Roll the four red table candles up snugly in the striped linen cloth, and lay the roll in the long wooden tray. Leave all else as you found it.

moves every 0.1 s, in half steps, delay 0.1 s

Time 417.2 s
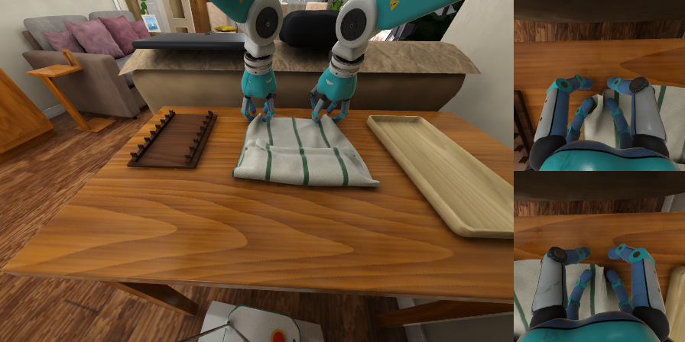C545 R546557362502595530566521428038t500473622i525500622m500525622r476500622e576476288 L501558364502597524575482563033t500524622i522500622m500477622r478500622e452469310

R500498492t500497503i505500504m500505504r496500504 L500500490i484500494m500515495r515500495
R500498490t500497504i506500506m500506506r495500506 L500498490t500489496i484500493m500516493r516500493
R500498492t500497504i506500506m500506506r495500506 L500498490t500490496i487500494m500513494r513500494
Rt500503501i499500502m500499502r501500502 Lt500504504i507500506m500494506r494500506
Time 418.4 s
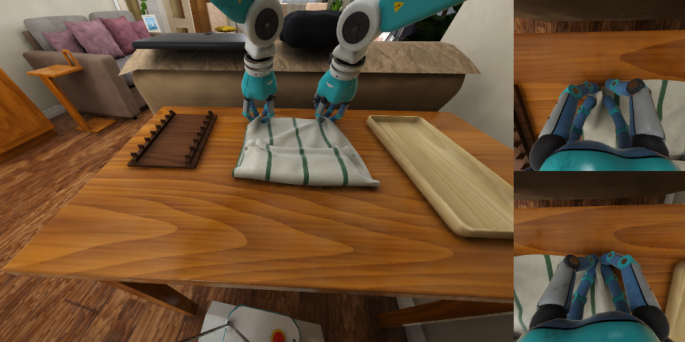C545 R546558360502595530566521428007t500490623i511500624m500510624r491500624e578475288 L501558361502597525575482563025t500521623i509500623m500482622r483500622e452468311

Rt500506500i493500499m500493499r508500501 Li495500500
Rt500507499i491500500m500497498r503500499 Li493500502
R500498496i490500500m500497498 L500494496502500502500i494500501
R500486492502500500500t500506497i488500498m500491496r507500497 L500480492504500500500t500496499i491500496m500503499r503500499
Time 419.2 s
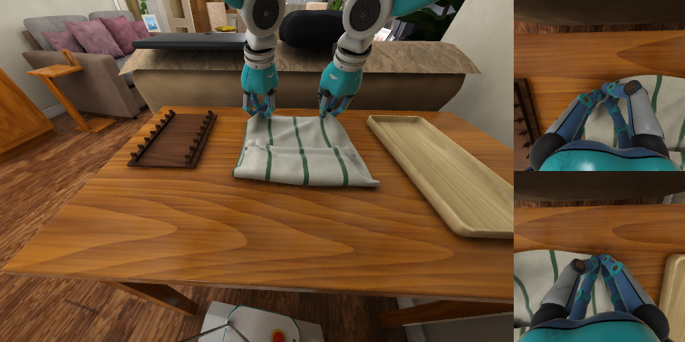C545 R546552358502595532566523428002t500494624i508500627m500510625r494500627e582469288 L502552359502596529575480563009t500512620i497500621m500490619r485500621e451460311

R498466490i486500492m500486493r514500493 L498468490506500498500t500502503m500498504
Ri486500492 L500482494t500498501m500502501
R500494498 L500494498t500496500m500504500
Rt500507497i487500493r513500494 Lt500496500i501500500m500505500
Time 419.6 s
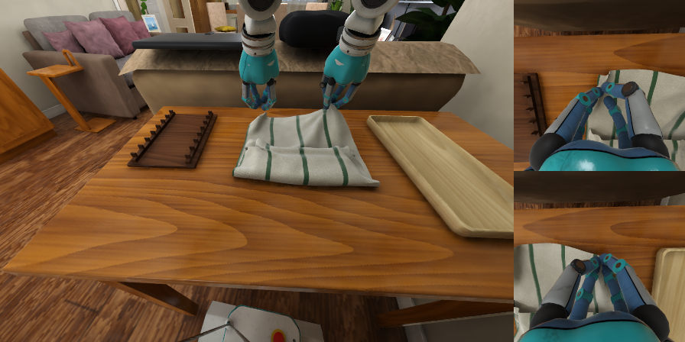C545 R545546356502594533566523428001t500495624i509500627m500510626r494500627e584463287 L501546358502594533575477562013t500513623i501500624m500487623r481500623e449454310

R500496498502500500500m500486494 Lt500495500m500505500
Lt500495500m500506499
Lt500494500m500507499
Lt500493499m500508499
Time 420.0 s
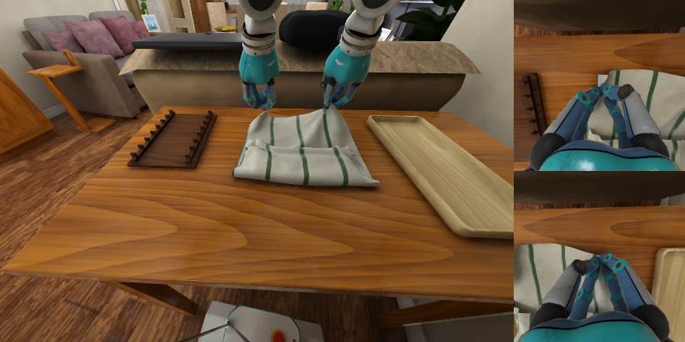C545 R545546356502594533566524428001t500495624i509500627m500510626r494500628e585463287 L501547358502595532575477562007t500510624i501500624m500489624r481500623e449454310

Rr514500494 Lt500495497i497500496m500508496r504500498
L502498504r505500498
L508504518496500502500t500503498i506500499m500499497r500500499
Ri486500493 L512510528490500502500t500513499i518500500m500488498r493500501
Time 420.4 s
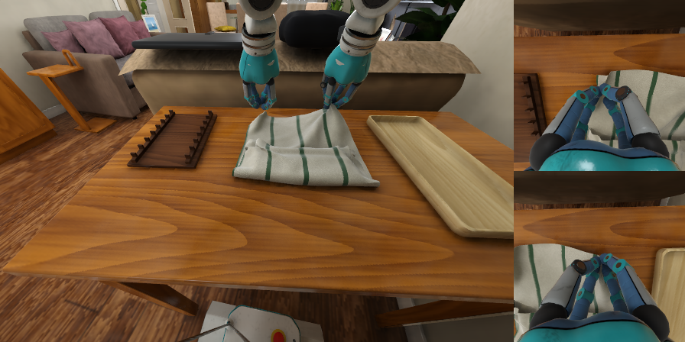C545 R546546356502594533566524428001t500495624i510500627m500510626r494500628e585463287 L501547358502595532575477562005t500509625i502500623m500491625r483500622e449454310

L514514530488500500500t500517500i524500501m500483499r489500502
L512516524492500500500t500513500
L508522512496500500500
L502524504
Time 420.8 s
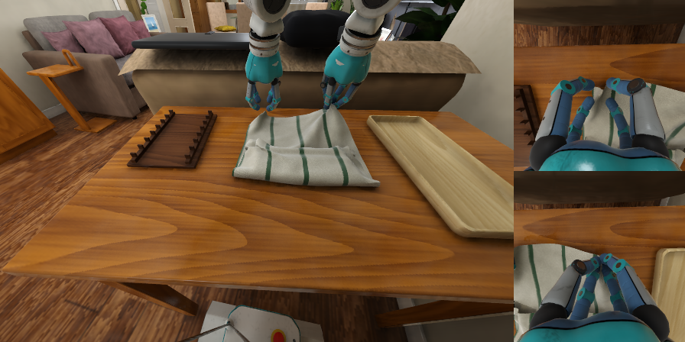C545 R546546356502594533566524428001t500495624i510500627m500510626r494500628e584463287 L504550364501597525575482563033t500524624i521500623m500478623r476500623e453465310

L500526502
L500522500t500497499i497500499m500503499r503500499
L500512494t500491497i487500496m500512496r512500496
L500500490t500495500i495500500m500505500r505500500
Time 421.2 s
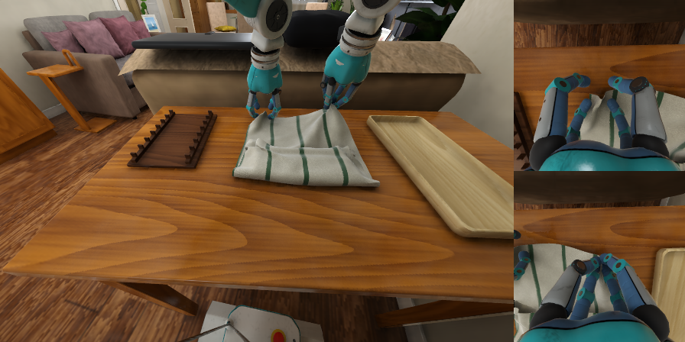C545 R546546356502594533566524428001t500495624i510500627m500510626r494500628e585463287 L505556365501597525575483564038t500526623i526500623m500474623r474500623e456471309

L500496490t500497501i497500501m500503501r503500501
L498496490t500493502i493500502m500506502r506500502
L498498490t500495500i496500500m500504500r504500500
L498500492t500492496i488500495m500511495r512500495
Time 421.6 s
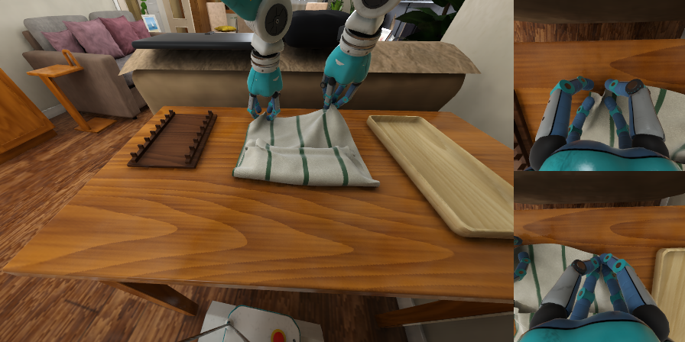C545 R546546356502594533566524428001t500495624i510500627m500510626r494500628e584463287 L505557364502597525575482563026t500520623i520500623m500480623r480500623e455470309

L500500494t500494500i494500500m500505500r505500500
L500498494t500497501i497500501
L500496496t500498502i499500502m500501502r501500502
Lt500495500i496500500m500504500r504500500
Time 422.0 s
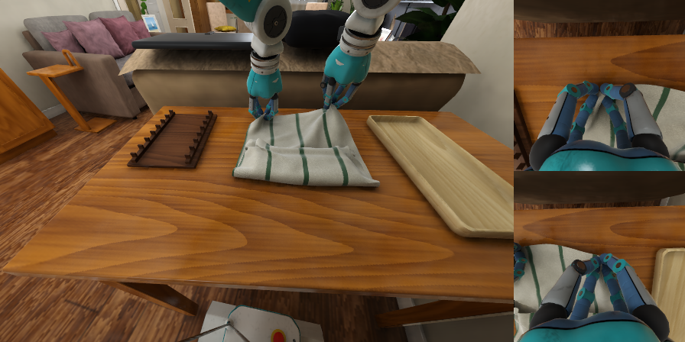C545 R546546356502594533566524428001t500495624i510500627m500510626r494500628e584463287 L505557362501597525575483563009t500511623i511500623m500488623r488500623e454469310

Li495500500m500505500r505500500
Lt500494500i495500500m500505500r505500500
Lt500493499i494500500m500506500r506500500
Lt500492499i492500502m500507500r508500500
